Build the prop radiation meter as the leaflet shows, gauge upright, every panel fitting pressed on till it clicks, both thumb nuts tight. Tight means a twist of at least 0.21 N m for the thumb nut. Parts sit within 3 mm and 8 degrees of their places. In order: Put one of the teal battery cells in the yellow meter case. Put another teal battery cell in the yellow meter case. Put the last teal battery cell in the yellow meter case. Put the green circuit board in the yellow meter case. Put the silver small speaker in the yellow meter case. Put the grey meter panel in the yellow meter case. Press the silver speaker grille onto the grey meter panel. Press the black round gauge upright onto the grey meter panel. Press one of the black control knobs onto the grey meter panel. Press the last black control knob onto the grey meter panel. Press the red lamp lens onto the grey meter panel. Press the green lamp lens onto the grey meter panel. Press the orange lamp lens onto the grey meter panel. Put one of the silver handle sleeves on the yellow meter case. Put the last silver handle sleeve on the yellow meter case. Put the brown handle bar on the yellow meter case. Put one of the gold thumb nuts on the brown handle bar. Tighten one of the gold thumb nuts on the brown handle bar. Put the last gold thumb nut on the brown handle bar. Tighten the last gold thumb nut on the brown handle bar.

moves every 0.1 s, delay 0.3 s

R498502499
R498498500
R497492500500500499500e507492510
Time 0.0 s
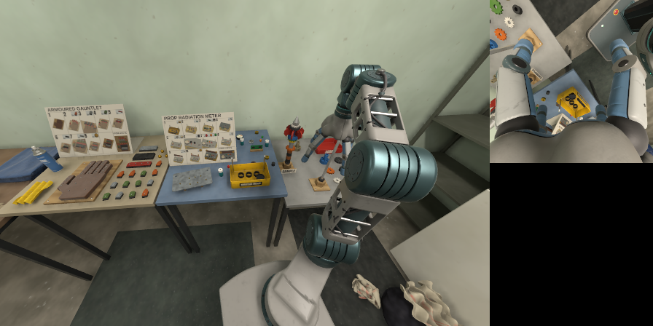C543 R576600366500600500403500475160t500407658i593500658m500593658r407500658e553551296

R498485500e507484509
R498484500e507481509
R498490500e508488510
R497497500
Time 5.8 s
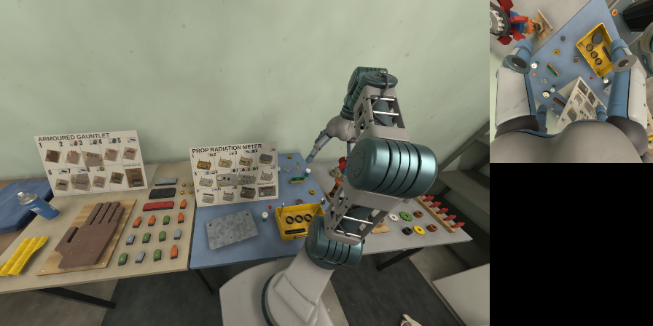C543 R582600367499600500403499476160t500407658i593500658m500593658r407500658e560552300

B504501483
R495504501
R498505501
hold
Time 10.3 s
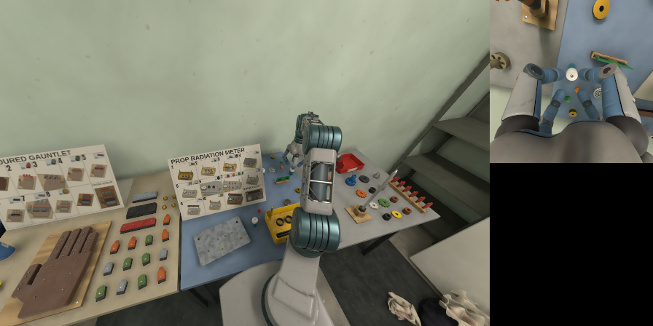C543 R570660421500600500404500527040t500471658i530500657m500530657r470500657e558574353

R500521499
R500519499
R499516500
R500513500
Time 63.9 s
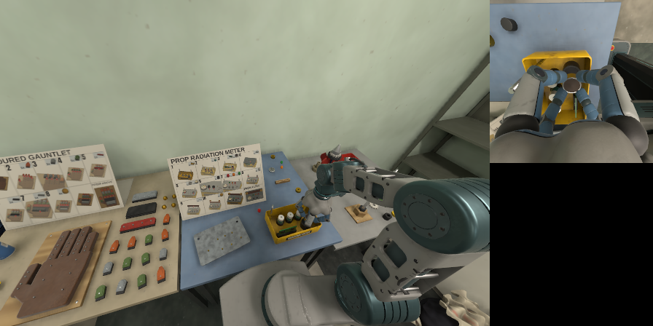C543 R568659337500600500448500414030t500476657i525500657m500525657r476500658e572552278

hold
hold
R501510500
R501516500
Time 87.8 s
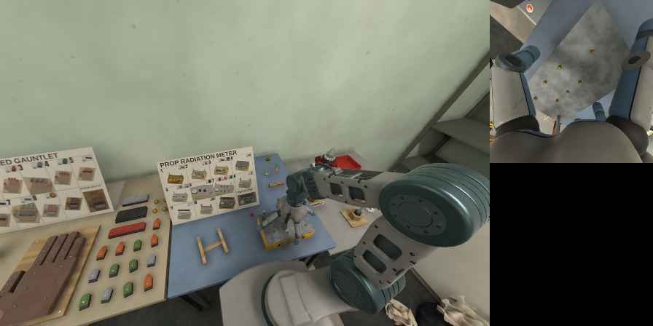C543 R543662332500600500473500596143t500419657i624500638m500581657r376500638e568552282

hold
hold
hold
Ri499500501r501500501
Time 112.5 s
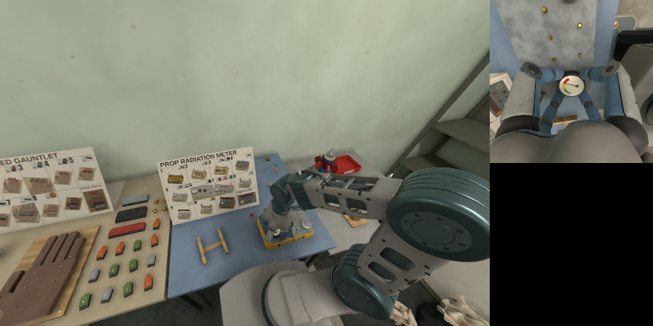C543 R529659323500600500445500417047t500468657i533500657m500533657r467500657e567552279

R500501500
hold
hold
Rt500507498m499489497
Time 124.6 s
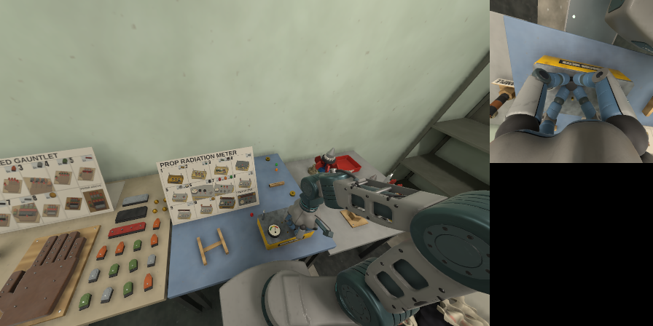C543 R552658325500600500405500530016t500483657i518500657m500518657r482500657e572552269

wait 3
R500506500
R500508500
hold
Rt500508496i490499495m500489495r510499495
R500507500
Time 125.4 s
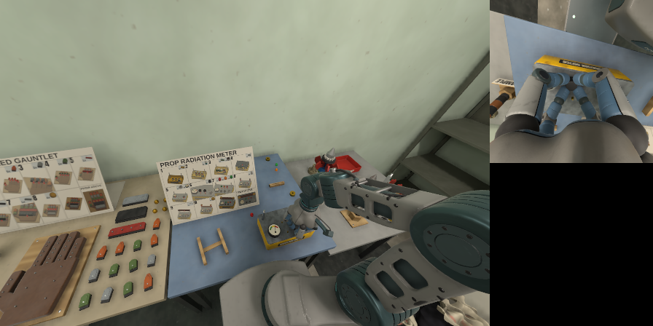C543 R553658325500600500405500530016t500483657i518500657m500518657r482500657e572552270

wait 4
R500506500t500504498i495500498m500494498r505500498
Rt500500501i500500501m500499500r501500500
R500505500t500498500i502500500m500502500r498500500
R500503500t500496500i504500500m500504500r496500500
R500495499t500493499i506500499m500506499r493500499
R500485499i506500500m500506500r494500500
R500475500i504500500m500504500r497500500
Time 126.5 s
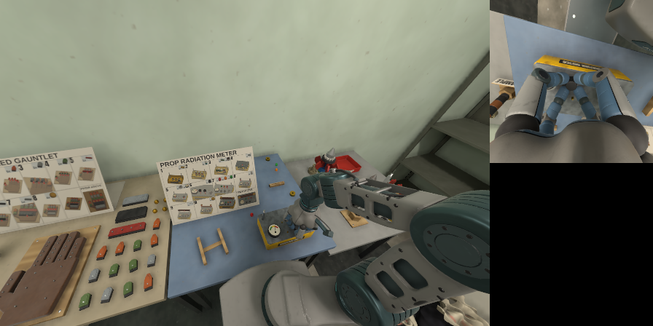C543 R553658325500600500405500530020t500481658i519500657m500520658r480500657e572552270

R499468502r499500501
R497462506500499500500
R495457511500497500500
R493455516499496500500
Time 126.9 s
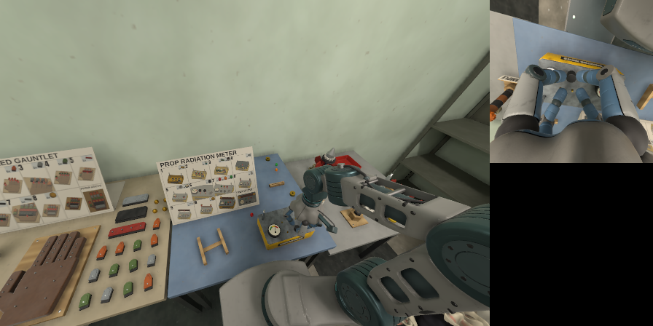C543 R553648325500600501405500530032t500475657i525500657m500526657r475500657e573551265

R491456522499495500500
R488461529499494499500
R485466536500494499500
R483475544500493500500
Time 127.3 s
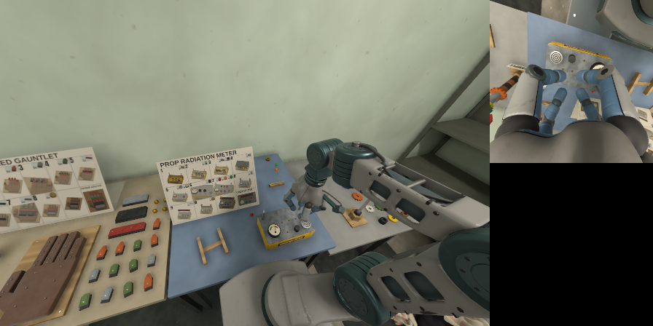C543 R550628330500600501403499526033t500474657i526500657m500526657r475500657e575552262

R483484548500492500500
R483493552500492500500
R482500554500492500500
R483507555500492500500
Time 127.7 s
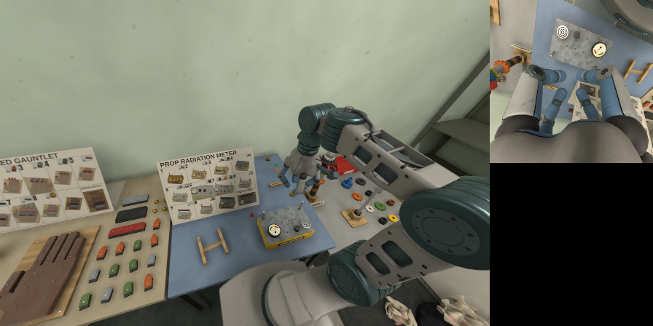C543 R544613346500600501401500516033t500474657i526500657m500526657r475500657e572551276

R484511555501492500500
R485515555501492500500
R487518555501491500500
R489522555501491500500e481519550
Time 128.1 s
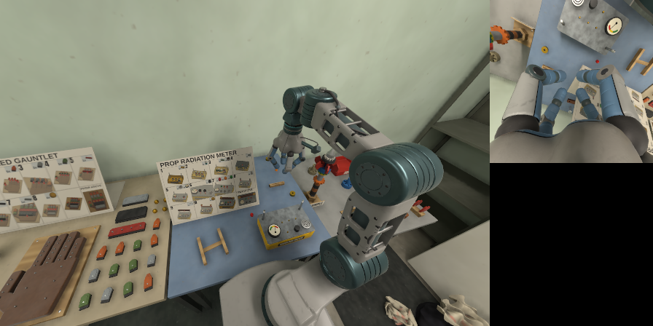C543 R538611368500600500400500505033t500474657i526500657m500526657r475500657e564553298

R492526554501491500500e483521549
R494527554501490500500e483522548
R495527554501490500500e483523548
R495529553501489500500e482525546
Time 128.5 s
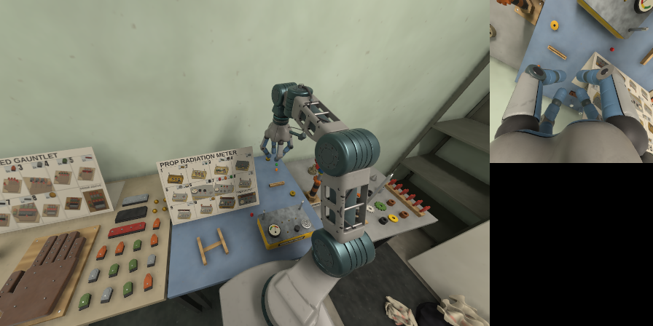C543 R533616390500600499400500492033t500474657i526500657m500526657r475500657e556558320

R494532550501489500500e481526544
R490535547501488500500
R483538541501486500500
R469538527502486500500
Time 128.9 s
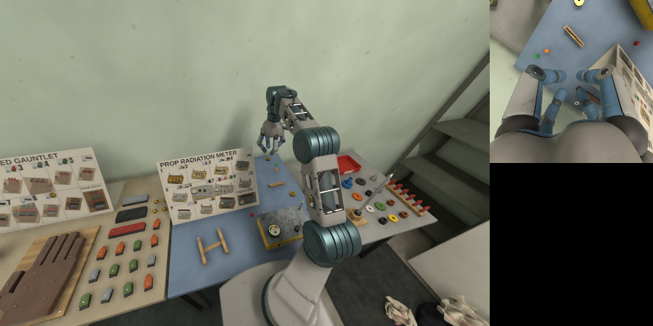C543 R531626412500600499403500477033t500474657i526500657m500526657r475500657e548569341

R457534512502487500500e471507510
R449528499501489500500e470499501
R445524492501491500500e472499497
R445521488501492500500
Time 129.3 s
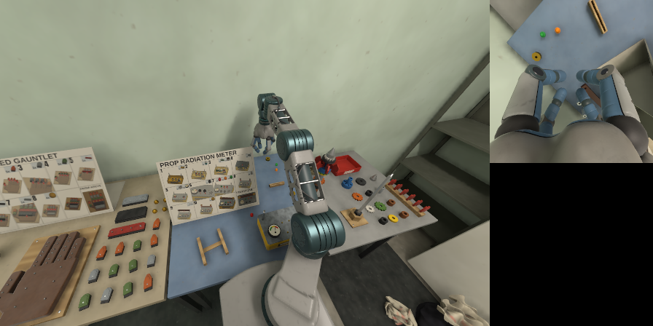C543 R522639426500600500409500459033t500474657i526500657m500526657r475500657e540580356

R446519485501493500500
R446519486500493500500
R447519487500494500500
R448519489500495501500
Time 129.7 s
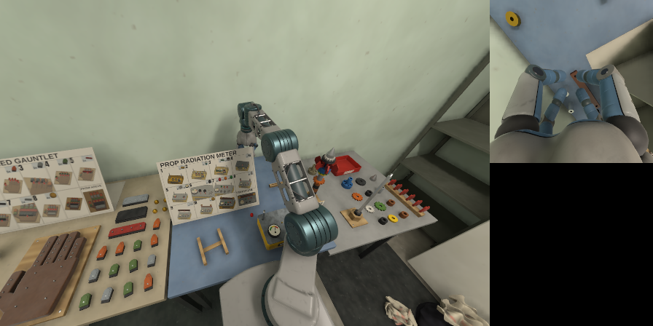C543 R499646423500600500415500447033t500474657i526500657m500526657r475500657e527581356

R447518490500495501500
R447518490500495500500
R447519488500496500500e466516500
R450518488500496500500e468516498
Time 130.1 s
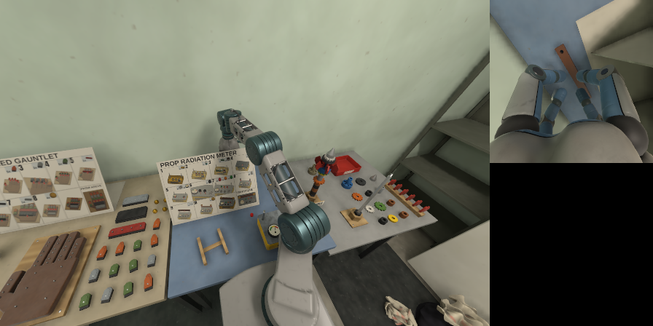C543 R477652418500600500420500440033t500474657i526500657m500526657r475500657e515583356

R455517489501496500500e469516497
R462516492e472514498
R468515493500498501500e478511500
R471513494500498501500
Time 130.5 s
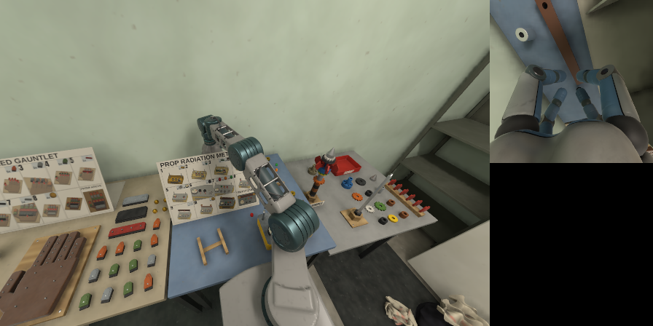C543 R455658413500600500424500435033t500474657i526500657m500526657r475500657e500589356

R473512494
R483510496500499500500
R494507499
hold
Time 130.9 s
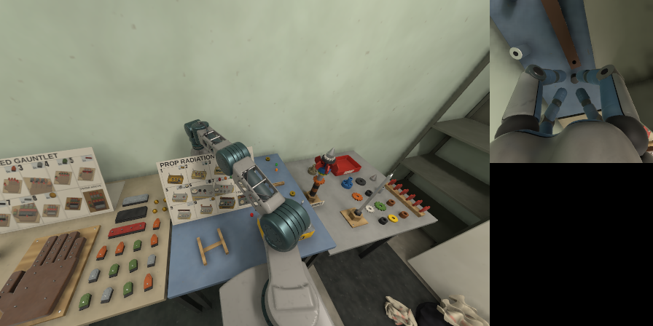C543 R441662410500600500426500433033t500474657i526500657m500526657r475500657e489594355

hold
hold
hold
Re498488497
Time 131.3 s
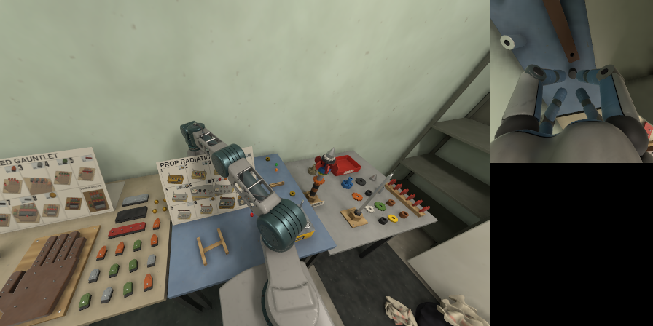C543 R438663410500600500426500432033t500474657i526500657m500526657r475500657e486596355

Re494481496
Re493482495
Re492486495
Re492488494
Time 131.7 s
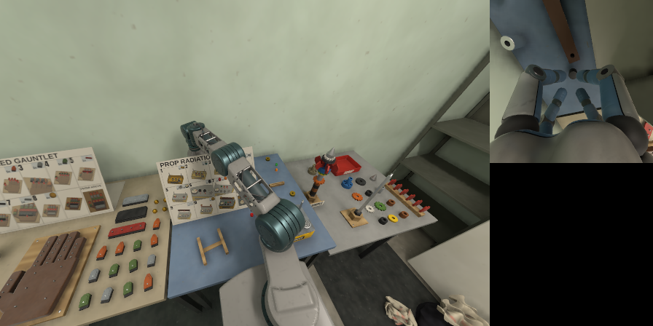C543 R438663410500600500426500432033t500474657i526500657m500526657r475500657e485594355

hold
hold
hold
hold
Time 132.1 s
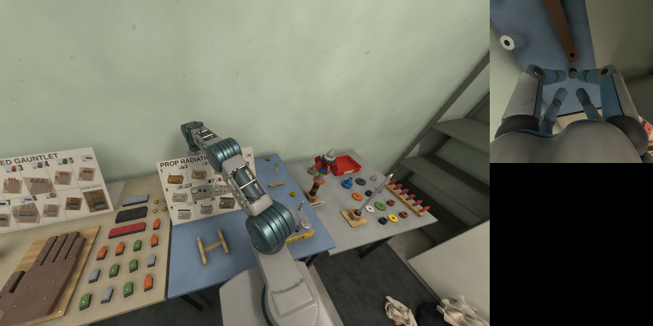C543 R438663410500600500426500432033t500474657i526500657m500526657r475500657e482588353

hold
hold
R500510500t500498500i502500500m500502500r498500500
R499516499
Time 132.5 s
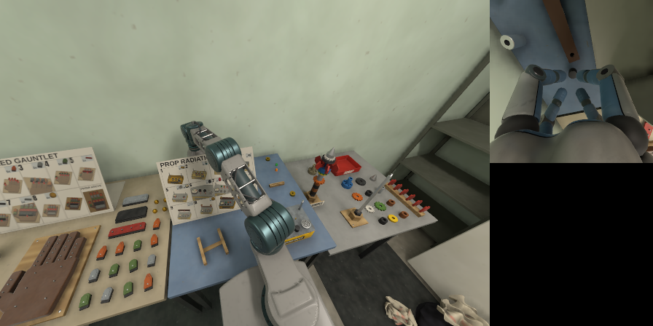C543 R438663410500600500426500432033t500474657i526500657m500526657r475500657e482588353

R498521498
R498524498
R499523499
R500521500
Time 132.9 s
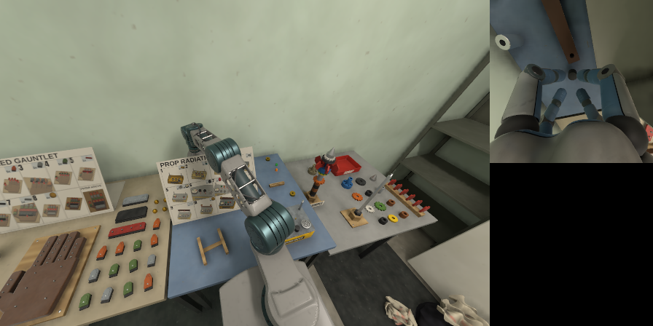C543 R438666409500600500426500432036t500473657i527500657m500527657r473500657e481588353

R501517500
R501514500
R500510500
hold
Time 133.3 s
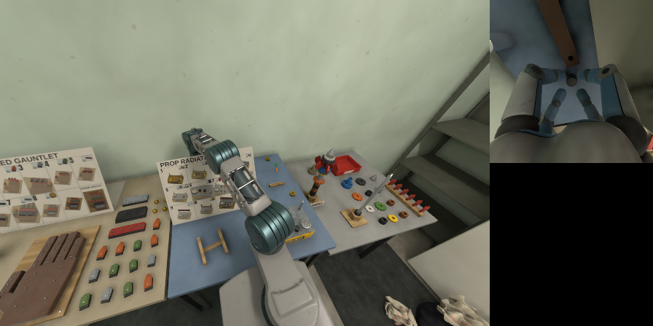C543 R438673409500600500426500432036t500472657i528500657m500528657r473500657e481591354

hold
hold
Rt500504500i496500500m500495500r505500500
hold
Ri496500500m500495500r505500500
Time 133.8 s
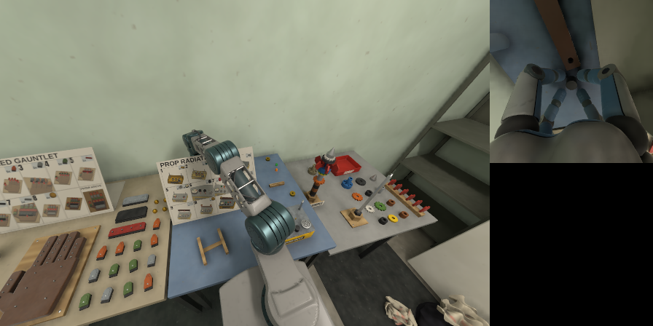C543 R438675409500600500426500432036t500472657i528500657m500528657r473500657e480592354

Rt500504500i496500500m500495500r505500500
Ri496500500m500495500r505500500
Rt500504500i496500500m500495500r505500500
Rt500504500i496500500m500495500r505500500
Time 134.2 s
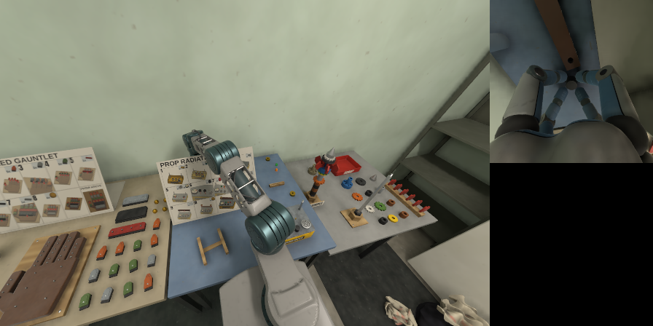C543 R438675409500600500426500432028t500476657i524500657m500523657r478500658e480592354

Rt500504500i496500500m500495500r505500500
Rt500501500i498500499m500498499r503500499
Rt500503498i494500497m500493496r507500496
Rt500506496i489500494m500488493r512500493
Rt500507496i488500494r512500493
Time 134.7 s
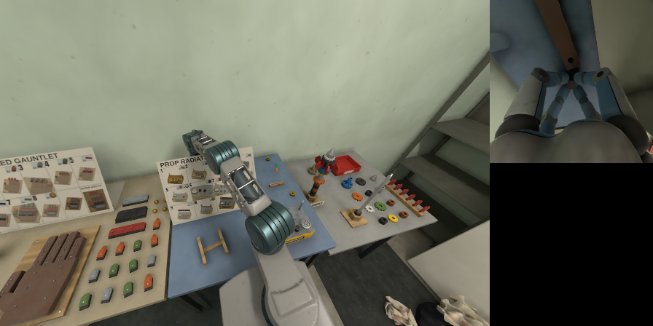C543 R438675409500600500426500432018t500481658i520500658m500518658r482500659e480592354

hold
hold
R500497500
R501487501
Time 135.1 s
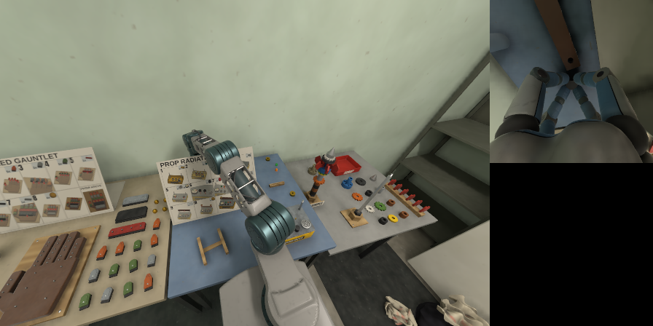C543 R438675409500600500426500432017t500481656i519500657m500517657r483500657e480592354

R502476501
R502469501
R503461501
R503457502
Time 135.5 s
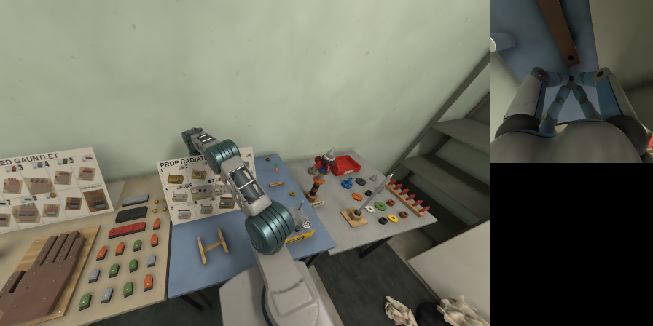C543 R438670409500600500426500432016t500481656i519500657m500517657r484500657e481590354

R505454501
R508454501
R512453501
R516454501500499500500e498496499
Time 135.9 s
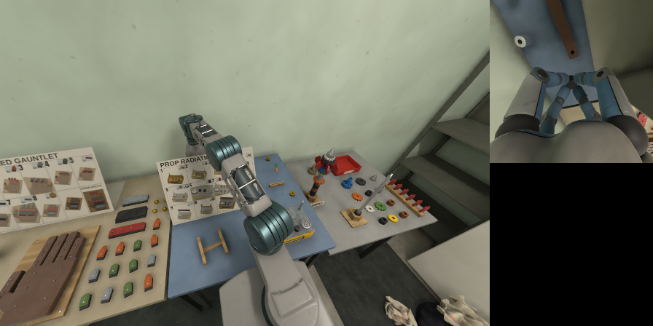C543 R439651410499600501426500432016t500481656i519500657m500517657r484500657e482585352

R521457501500498500500e500497502
R525460500e504502507
R532464500499498499500e510502506
R537468499499498499500e516495503
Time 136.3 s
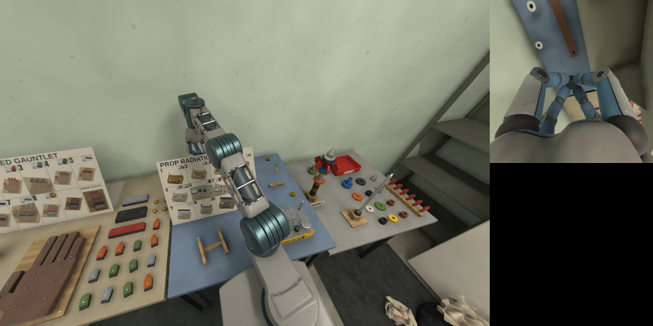C543 R445629410499600501427500432016t500481656i519500657m500517657r484500657e483582351

R541473496500497499500e526476494
R546477493
R549481490499498500500
R550486489499497500500
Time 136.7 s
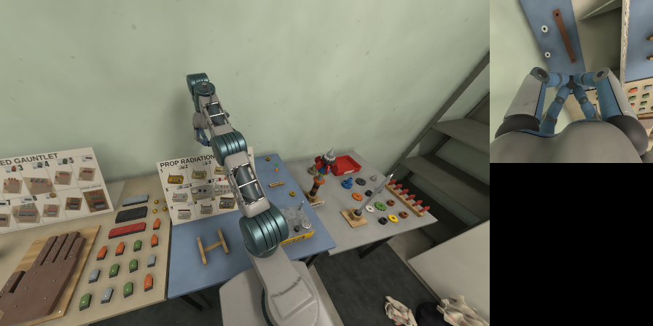C543 R458612410500600501429500430016t500481656i519500657m500517657r484500657e487581352

R550492487500497500500
R549496485500498500500
R548501482500498500500
R546506482499498499500
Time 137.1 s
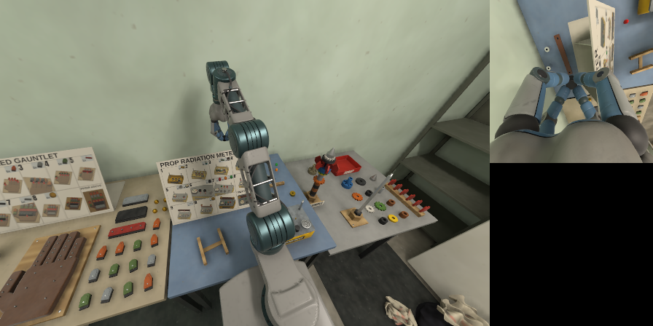C543 R479603406499600501432500427016t500481656i519500657m500517657r484500657e502567345

R541509483499498499500
R534510485
R524509488500499500500
R516507491
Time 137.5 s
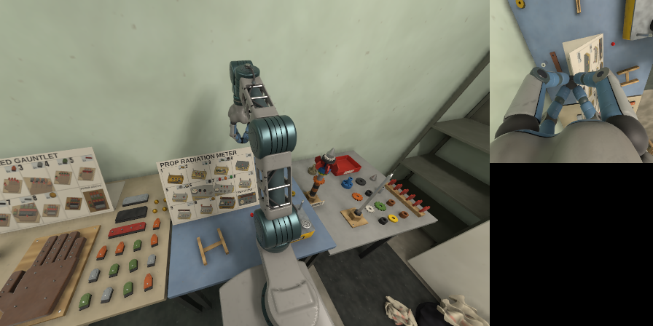C543 R499602399500600500434500425016t500481656i519500657m500517657r483500657e516557333

R508506495
R503506498
hold
hold
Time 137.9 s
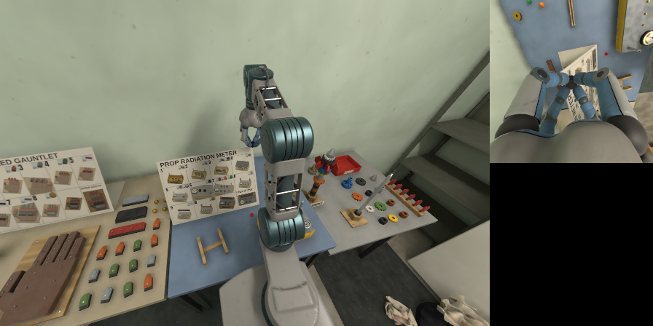C543 R508603394499600501435500424016t500481656i519500657m500517657r483500657e522554325

hold
hold
R501507500
R504509500
R506511499e510499499
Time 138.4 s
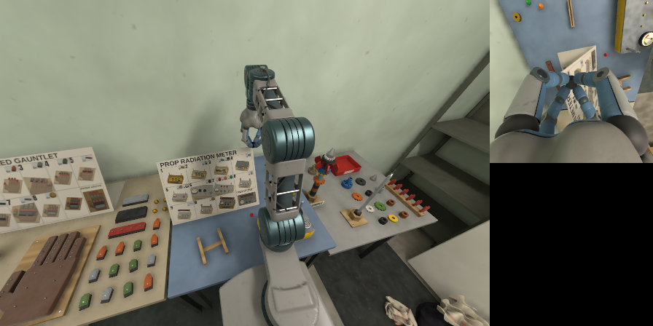C543 R508603394500600501435500424016t500481656i519500657m500517657r483500657e523554324

R508513498m501489495r510499495e515499498
R511515497e516499497
R513517496e518499496
R514519494500499500500e521499493
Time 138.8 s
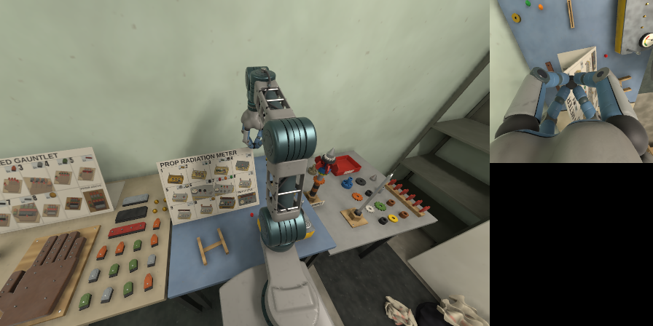C543 R510605394500600500435500424016t500481656i519500657m500517657r483500657e524553324

R516520491e523499491
R517522487500500500500e526498489
R518524484e528498486
R520525481e529499484
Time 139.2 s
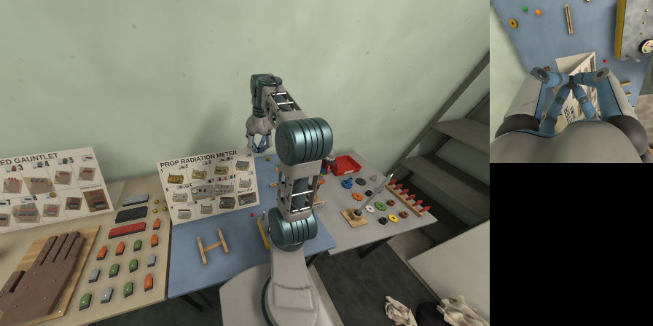C543 R515610392500600500435500424016t500481656i519500657m500517657r483500657e532553322

R521526477e529499481
R521527473e529499478
R520527469500499500500e529499475
R519528466e529499473
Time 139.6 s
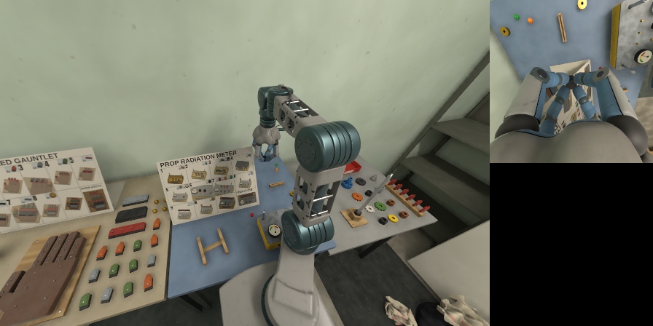C543 R522618386500600501435501424016t500481656i519500657m500517657r483500657e543552316

R519527463e527499471
R517527460e525499469
R515527458i488499494m501489494r510499495e523499468
R514526457e521499467
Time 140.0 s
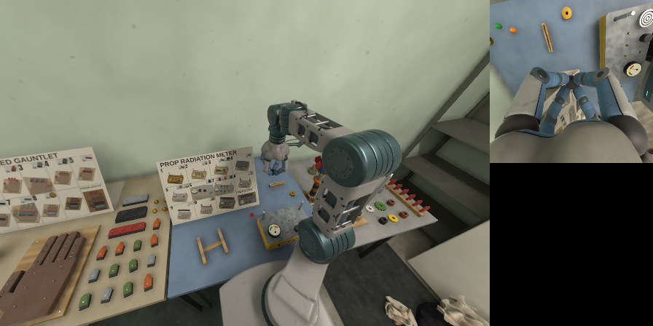C543 R531628373501600501436501423016t500481656i519500657m500517657r483500657e555552306

R513525456
R510524457499499501500
R508523460
R507522462e510500472
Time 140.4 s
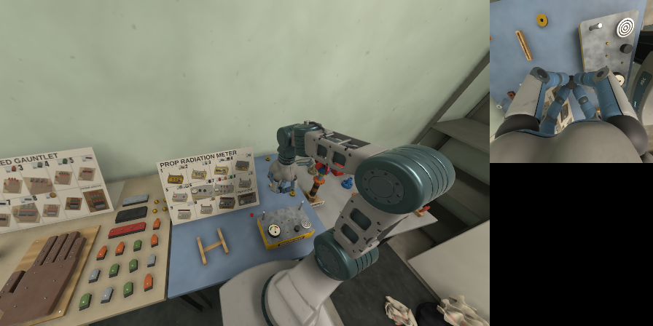C543 R538638356501600501436501423016t500481656i519500657m500517657r483500657e565552292

R506520464e507500473
R504518466e505500476
R502516473e505500480
R502514478e503500483
